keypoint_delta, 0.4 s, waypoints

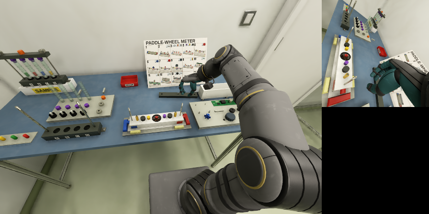R 117 357 417, 1 100 0, -77 1 64, 17, tips 13 25 104, 20 55 105, 5 55 105. Base. Head -7 47. Camera 530, 0 73 68, 100 0 0

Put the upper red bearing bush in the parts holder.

R376514461505500500493500501t500496501i500502501m500501501 B500500500
